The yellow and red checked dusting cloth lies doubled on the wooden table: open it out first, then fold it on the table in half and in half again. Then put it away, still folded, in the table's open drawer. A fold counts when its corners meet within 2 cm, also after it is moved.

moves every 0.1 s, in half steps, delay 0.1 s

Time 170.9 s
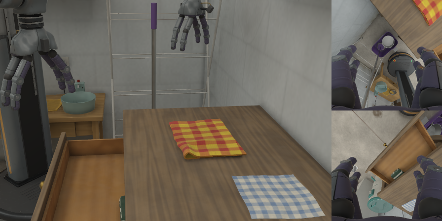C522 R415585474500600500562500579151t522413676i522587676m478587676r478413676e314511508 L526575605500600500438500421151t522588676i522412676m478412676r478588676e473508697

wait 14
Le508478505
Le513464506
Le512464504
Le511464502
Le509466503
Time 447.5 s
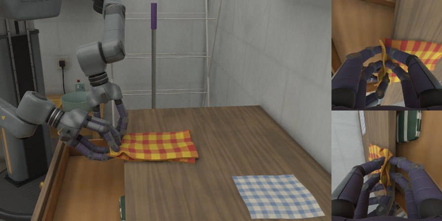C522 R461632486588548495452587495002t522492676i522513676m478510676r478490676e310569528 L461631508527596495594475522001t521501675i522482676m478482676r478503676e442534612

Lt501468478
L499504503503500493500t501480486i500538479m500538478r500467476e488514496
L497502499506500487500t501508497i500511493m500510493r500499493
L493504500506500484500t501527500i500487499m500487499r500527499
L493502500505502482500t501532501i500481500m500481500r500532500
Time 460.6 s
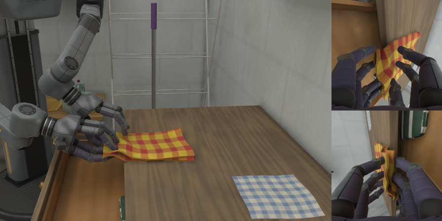C522 R459632485593536504464593498001t522490677i522511677m478507676r478487677e312576537 L460634511571570499570429499052t522536676i522464676m478465676r478535676e425539605

R497500499 L501506502500500504500
R497498499 L504506502
R496500500 L504506500
L503506501
hold
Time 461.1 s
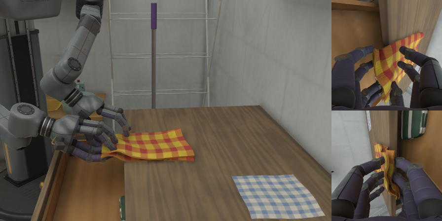C522 R458632485593536504464593498001t522490677i522511677m478507676r478487677e312576537 L461636511569572500572431499063t522541676i522459676m478459676r478541676e425540605

R500498500
hold
hold
L500500500
hold
L500502500499500503500t500508500i500492500m500492500r500508500
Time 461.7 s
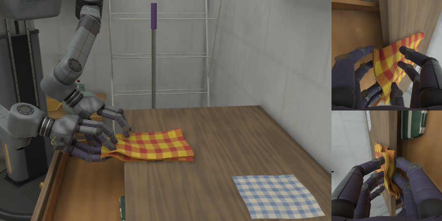C522 R458632485593536504464593498001t522490677i522511677m478507676r478487677e311576537 L461637511569572500572431499063t522541676i522459676m478459676r478541676e425540605

L502504499t500511500i500489500m500489500r500511500
L504506500499502503500
L502506499500502504500
L506506498
L509508499499500503500
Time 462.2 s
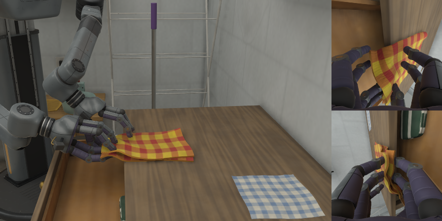C522 R458632485593536504464593498001t522490677i522511677m478507676r478487677e311576537 L461638511567574499574433499084t522552676i522449676m478449676r478551676e425540605

L512508500
L513506501500502500500e503510505
L513504499
L517498501500502500500
L517492501
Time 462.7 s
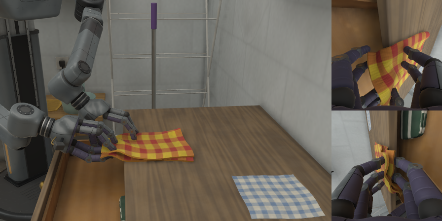C522 R458632485593536504464593498001t522490677i522511677m478507676r478487677e311576537 L465640510567575499575433498084t522552676i522448676m478449676r478551676e424541606

L518492502
L513494501500502500500
L507496500
hold
hold
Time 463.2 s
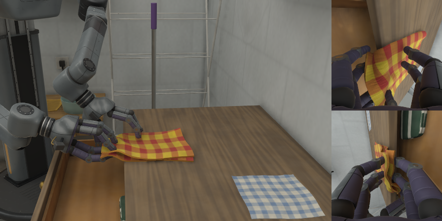C522 R458632485593536504464593498001t522490677i522511677m478507676r478487677e311576537 L468638510567575498575433497084t522552676i522448676m478449676r478551676e428541607

L503500498t500496500i500504500m500504500r500496500
L508500497499500498500t500495500i500505500m500505500r500495500
L507502496i500505500m500505500r500495500
L502502496t500495500i500505500m500505500r500495500
L496498498499500498500t500495500i500505500m500505500r500495500
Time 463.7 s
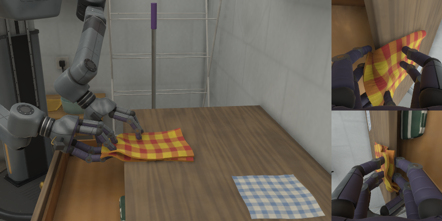C522 R458632485593536504464593498001t522490677i522511677m478507676r478487677e311576537 L469639510567574498574433497075t522547676i522453676m478453676r478547676e426540606

L496494500501500497500t500495500i500505500m500505500r500495500
L494490502501500497500t500495500i500505500m500505500r500495500
L493490500500500496500t500494500i500505500m500505500r500495500
L490490499t500494500i500505500m500505500r500495500e502506503
L484490498500500496500t500494500i500505500m500505500r500495500
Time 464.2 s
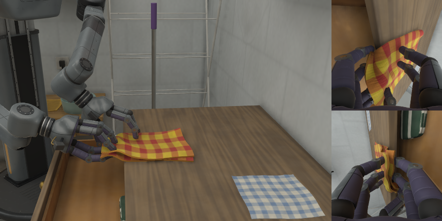C522 R458632485593536504464593498001t522490677i522511677m478507676r478487677e311576537 L468637509569572497572431497060t522539676i522460676m478460676r478540676e426540606

L485490503t500494500i500505500m500505500r500495500
L482488502500500496500t500494500i500505500m500505500r500495500
L488488503t500494500i500505500m500505500r500495500
L488490503501500497500t500494500i500505500m500505500r500495500
L488490503500500496500t500494500i500505500m500505500r500495500
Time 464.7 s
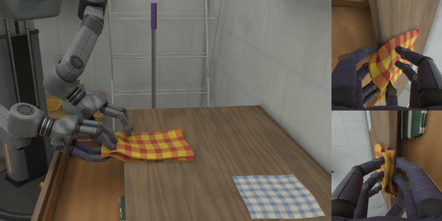C522 R458632485593536504464593498001t522490677i522511677m478507676r478487677e311576537 L464634510572570497570428498043t522529676i522467676m478467676r478532676e427541607

L487490501501500494500t500494500i500505500m500505500r500495500
L489490502t500494500i500505500m500505500r500495500
L492490503500498496500t500494500i500505500m500505500r500495500
L494492502500498496500t500494500i500505500m500505500r500495500
L491492501500500496500t500494500i500506500m500505500r500495500
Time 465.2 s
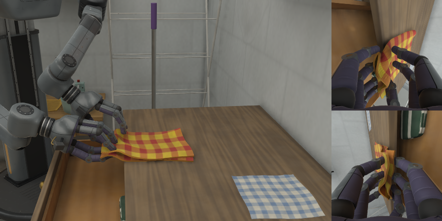C522 R458632485593536504464593498001t522490677i522511677m478507676r478487677e311576537 L461631510575567497567425498026t522520676i522474676m478475676r478525676e428540607

L491492501500500496500t500494500i500506500m500505500r500495500
L491492501t500494500i500506500m500505500r500495500
L493498500501500497500t500494500i500506500m500505500r500495500
L496502500t500494500i500506500m500505500r500495500
L496504500t500494500i500506500m500505500r500495500
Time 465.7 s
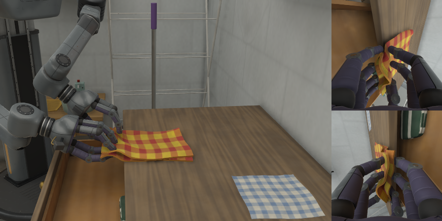C522 R458632485593536504464593498001t522490677i522511677m478507676r478487677e311576537 L459630510577564497564423498009t522510677i522482676m478482676r478518676e427540606

L496504500t500493499i500506499m500505500r500495500
L496506500t500493499i500507499m500505500r500495500
L496504500t500496499i500505499m500505500r500494500
L496504500t500497499i500504499m500506500r500494500
L496504500m500507499r500493499
